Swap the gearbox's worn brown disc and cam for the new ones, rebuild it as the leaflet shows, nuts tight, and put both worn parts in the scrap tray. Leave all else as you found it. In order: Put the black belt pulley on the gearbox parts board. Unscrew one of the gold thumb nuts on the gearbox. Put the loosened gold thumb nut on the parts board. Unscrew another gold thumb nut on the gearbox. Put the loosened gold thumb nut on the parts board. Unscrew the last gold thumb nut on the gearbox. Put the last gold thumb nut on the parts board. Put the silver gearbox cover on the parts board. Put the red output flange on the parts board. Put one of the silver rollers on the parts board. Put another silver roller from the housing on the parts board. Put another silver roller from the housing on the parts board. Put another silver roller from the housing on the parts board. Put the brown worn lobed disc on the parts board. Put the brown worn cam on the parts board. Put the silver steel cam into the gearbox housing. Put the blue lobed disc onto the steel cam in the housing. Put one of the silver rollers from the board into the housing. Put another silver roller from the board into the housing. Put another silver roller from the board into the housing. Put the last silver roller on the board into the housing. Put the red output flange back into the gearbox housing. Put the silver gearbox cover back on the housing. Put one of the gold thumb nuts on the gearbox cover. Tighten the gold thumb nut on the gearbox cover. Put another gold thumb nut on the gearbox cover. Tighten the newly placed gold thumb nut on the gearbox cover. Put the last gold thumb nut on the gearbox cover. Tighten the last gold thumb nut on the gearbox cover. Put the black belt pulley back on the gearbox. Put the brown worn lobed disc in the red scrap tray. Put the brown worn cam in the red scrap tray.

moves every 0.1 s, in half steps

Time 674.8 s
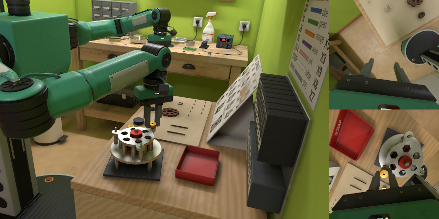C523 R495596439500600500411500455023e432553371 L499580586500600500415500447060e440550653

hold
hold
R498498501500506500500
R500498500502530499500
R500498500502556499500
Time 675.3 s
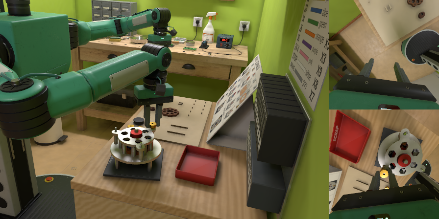C523 R495596439500600500405500469023e432553372 L499580586500600500415500447060e440550653

R500498500500572500500
R498498501500574500500
R498498501500574500500
R498498501500574500500
R498498501502576499500
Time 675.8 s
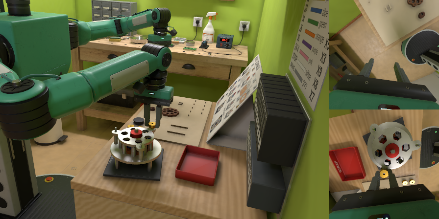C523 R495596439500600500406500535023e432554372 L499580586500600500415500447060e440550653

R498498501502576499500
R498498501500574500500
R498498501500574500500
R498498501502574499500
R498498501502574499500
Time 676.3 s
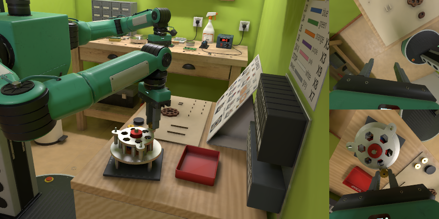C523 R495596439500600500444500583023e432555372 L499580586500600500415500447060e440550653

R498498501500574500500
R498498501500574500500
R498498501502574499500
R498498501502574499500
R498498501502574499500
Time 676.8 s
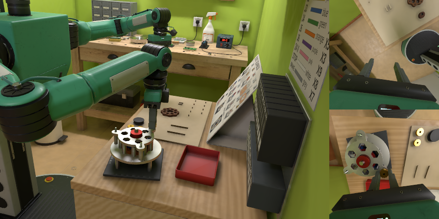C523 R495596439500600500515500599023e432555372 L499580586500600500415500447060e440550653

R498498501502574499500
R498498501502574499500
R498498501502574499500
R498498501502574499500
R498498501502574499500
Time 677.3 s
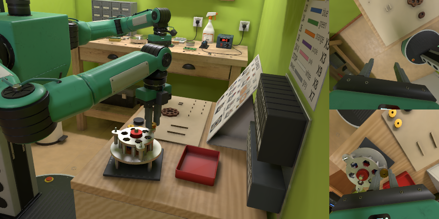C523 R495596439500600500574500568023e432556372 L499580586500600500415500447060e440550653

R498498501502574499500
R498498501502574499500
R498498501502574499500
R498498501502574499500
R498498501502568499500
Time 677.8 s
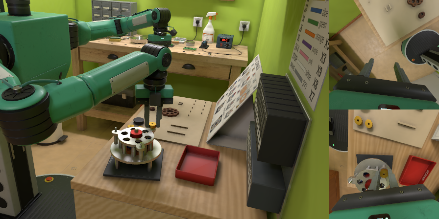C523 R495596439500600500600500507023e432557372 L499580586500600500415500447060e440550653

R498498501502542499500
R498498501502516499500
hold
hold
R497498499500500500515
